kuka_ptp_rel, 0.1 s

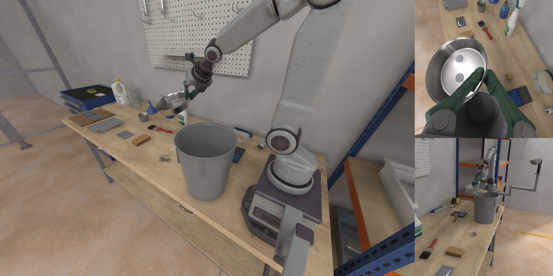R joints 2 -3 123 -30 20 -125, 425 -53 391, 65 -20 -73, -47 -86 -18, 2. Camera 49 386 566, 45 -69 -56, -84 -55 0

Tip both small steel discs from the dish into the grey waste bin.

PTP_REL {A1 -2.58, A2 -2.81, A3 -1.49, A4 -1.42, A5 6.83, A6 -1.03}
GRIP(0.1)
